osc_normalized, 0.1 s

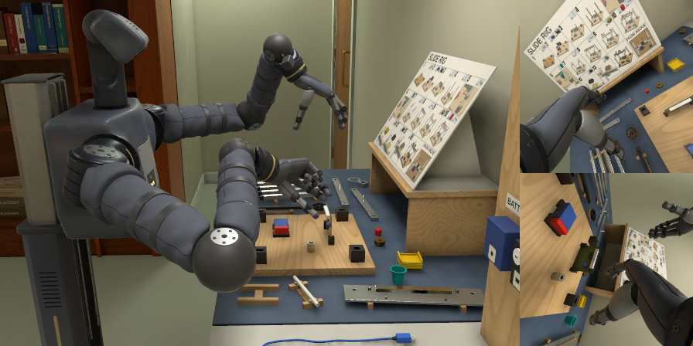R 500 -83 960, 75 -24 -62, 35 94 5, 86, tips 15 -3 125, 24 98 126, 6 98 125, -10 40 66, -21 39 60. L 532 164 1080, 0 0 -100, -100 0 0, 96, tips 15 12 123, 21 -106 124, 4 -106 125, -13 -107 122, -28 -104 102. Base. Camera 362 -1112 1362, 1 95 -30, 100 -2 -2

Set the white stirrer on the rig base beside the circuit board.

[0.006, -0.062, 0.022, 0.037, 0.042, -0.071, -0.74, 0.000, 0.000, 0.000, 0.000, 0.000, 0.000, 0.000, -0.010, 0.000, 0.000, 0.000, 0.000, 0.000, 0.000, 0.000, 0.000, 0.000, 0.000, 0.000, 0.000, 0.000, -1.00, 0.000, 0.000, 0.000, 0.000, 0.000, 0.000, 0.000, 0.000, 0.000, 0.000, 0.000, 0.000, 0.000, 0.000, 0.000, 0.000, 0.000, 0.000]
